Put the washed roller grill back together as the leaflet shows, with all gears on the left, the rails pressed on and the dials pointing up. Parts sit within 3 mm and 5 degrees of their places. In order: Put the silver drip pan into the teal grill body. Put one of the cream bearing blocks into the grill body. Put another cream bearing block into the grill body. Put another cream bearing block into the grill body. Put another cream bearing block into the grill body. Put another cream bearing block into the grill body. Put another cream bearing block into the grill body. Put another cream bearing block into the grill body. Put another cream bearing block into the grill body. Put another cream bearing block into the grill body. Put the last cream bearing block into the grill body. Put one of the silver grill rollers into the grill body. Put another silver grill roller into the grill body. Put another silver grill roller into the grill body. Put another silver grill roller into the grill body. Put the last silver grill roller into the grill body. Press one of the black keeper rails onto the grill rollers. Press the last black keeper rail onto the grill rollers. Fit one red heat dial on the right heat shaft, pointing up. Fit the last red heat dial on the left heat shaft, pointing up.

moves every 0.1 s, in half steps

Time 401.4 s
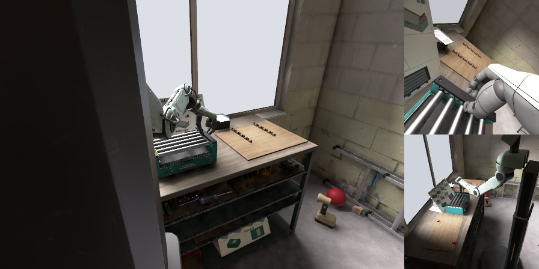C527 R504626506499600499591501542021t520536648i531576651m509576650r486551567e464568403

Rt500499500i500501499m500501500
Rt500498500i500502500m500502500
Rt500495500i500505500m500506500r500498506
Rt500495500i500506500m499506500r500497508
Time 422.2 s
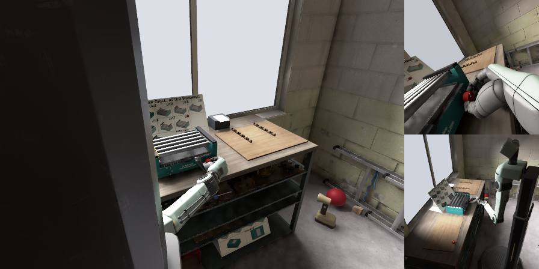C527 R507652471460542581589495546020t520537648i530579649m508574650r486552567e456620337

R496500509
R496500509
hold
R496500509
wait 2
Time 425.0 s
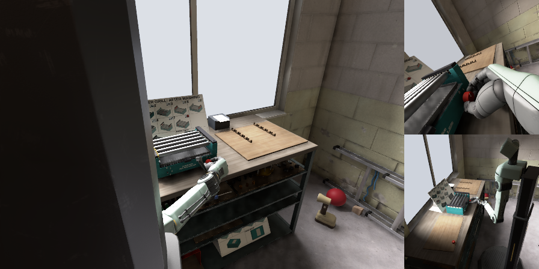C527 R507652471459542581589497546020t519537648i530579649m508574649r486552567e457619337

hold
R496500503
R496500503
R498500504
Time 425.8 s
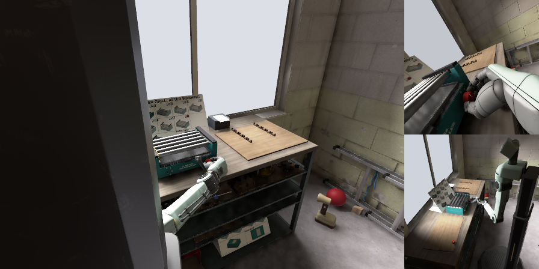C527 R507653473459542581589497546020t519537648i530579649m507573649r486552567e457619338

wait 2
R498500504
R496500505
R495500506
R494502508
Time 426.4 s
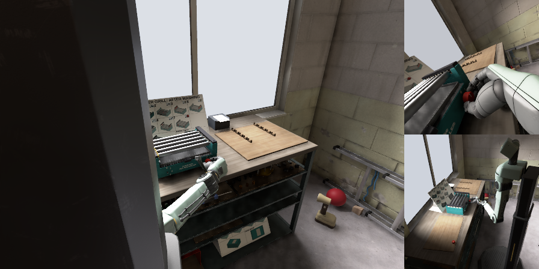C527 R507652473460542581589497546020t519537648i530579649m507573649r486552567e457619338

R493502510
R492502512
R491502514
R491500514
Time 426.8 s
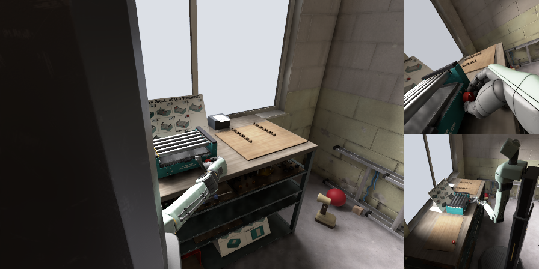C527 R507652473460541582589497545020t519536648i530578648m507573649r486552567e457619338

hold
R491502515t500517495i501499501
hold
Rt502517495i500496499m500493497
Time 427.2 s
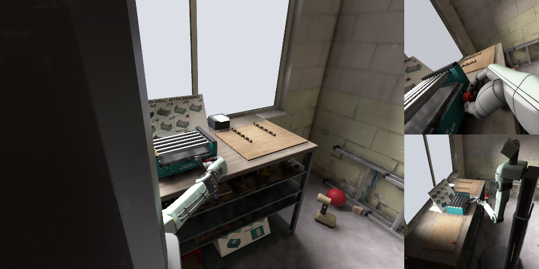C527 R507652473460541582589497545020t519536648i530578649m507573649r486552567e457619338

hold
R491502514
hold
Rt501513497i500497500m500494498
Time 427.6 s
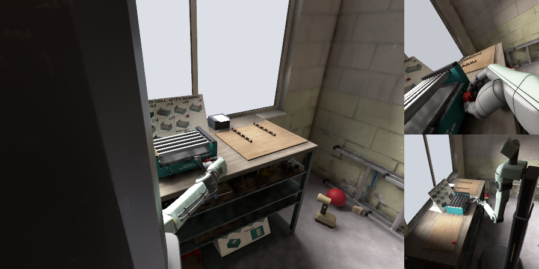C527 R507652473460541582589497545021t519536648i530578648m507573649r486552567e457619338

Rt500504499i500499500m500498499
Rt500499500i500501500m500501500
hold
Rm500501500
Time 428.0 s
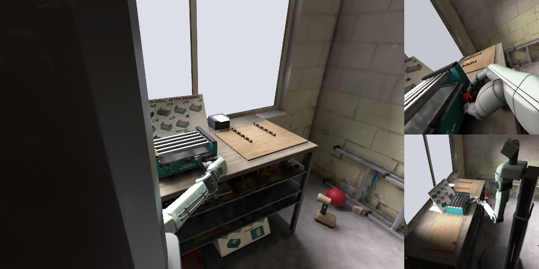C527 R507652473460541582589497545024t519533649i529578647m507574649r486552567e457619338

Rt501500500i501503501m500501500
Rt500498500i501505501m500503500
Rt500498500i501506502m500503500
Rt500498500i501507502
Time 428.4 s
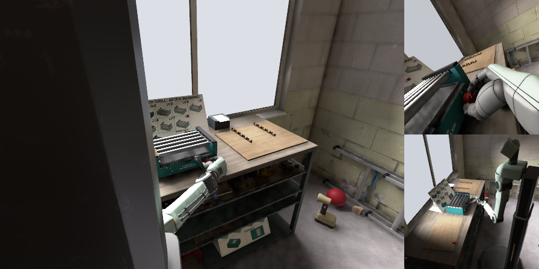C527 R507652473460541582589497545028t519531649i529579647m507578650r486552567e457619338

hold
R492502512i501508502
Ri502509503
hold
Ri502510503
Ri502511503
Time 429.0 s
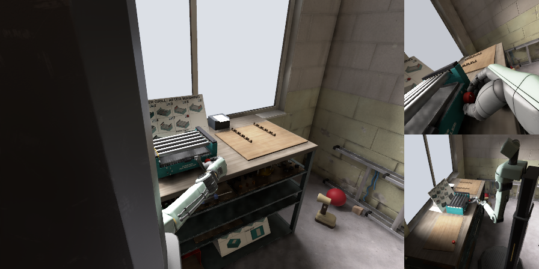C527 R506652473460541582589497545029t519531649i529579648m507578650r486552567e457619338

hold
R496502509i502512503
R497502505i502513503
R500502504
R501502503i502512502
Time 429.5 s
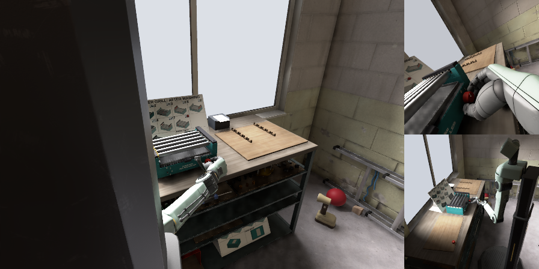C527 R506653473460541582589497546031t519531649i530584649m507578650r486552567e457619338

R502502501500504500500i502509501
R500500500500510500500
R497500496498512499500i500501500
R501498494500512500500i499496499r500500501
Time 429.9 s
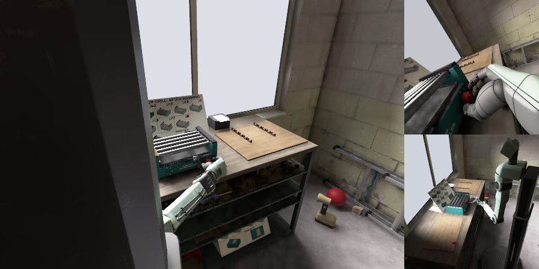C527 R507653472465542584592497540035t519531649i531592650m507578650r486552567e455620336

R500498496500508500500t501499500i499494499m500504500r500498506
Ri500494500
Rm501504500r500499506
Ri500498500r500499506
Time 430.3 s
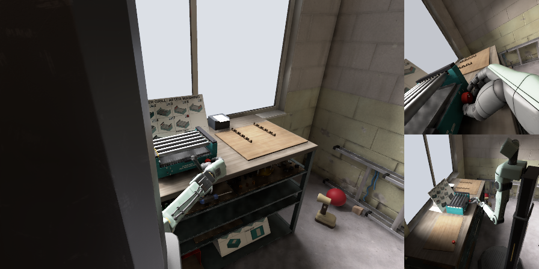C527 R507653472468542585593497537035t519530649i531585650m508582650r486550573e455620335

Ri500498500r500499506
Ri500498500
Rt500501500i500499500m500499500
Rt500504500i500497500m500496500
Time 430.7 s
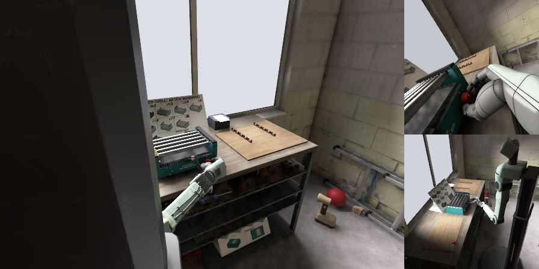C527 R507653472468542585593497537033t520531649i531583650m508582650r486549579e455620335

Ri500496500m500496500
Rt500504500i500496500m500496500
Rt500504500i500495500m500496500
Ri500495500m500496500
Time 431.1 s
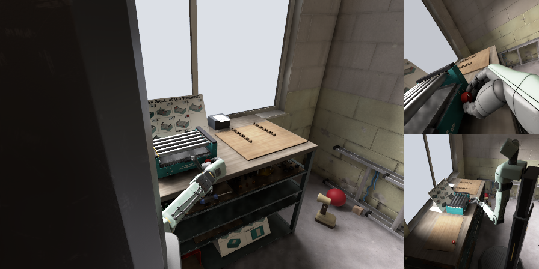C527 R507653472468542585593497537024t519535649i531579650m508577650r486549579e455620335

Rt500499500i500501500m500495500
Rm500495500
Rm500495500
Rt500504499i500497499m500499499
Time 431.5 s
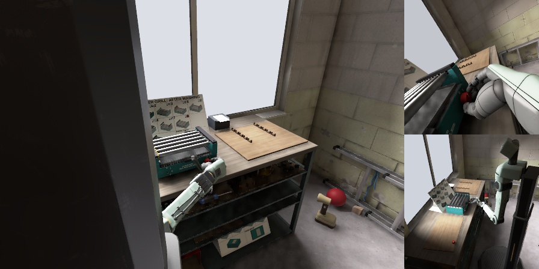C527 R507653472468542585593497537023t519534649i531580650m508571650r486549579e455620335

Rt501509498i499494499m500498498r500500498
Rt501511498i499494499m500497498r500500496
R499500502t501512497i499494498m500496498
R498500504t501513496i499492498m499495498r500500497
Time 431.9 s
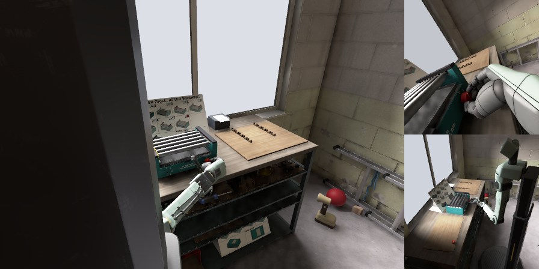C527 R507653472468542585593497537019t519537648i531579650m508571648r486549575e455620335

R497500505t502514496i499491498r500500497
R496500505r500500497
R497500505t503515496i498489497m500495498r500501497
R497498507t503518495i498488497m500494498r500501497
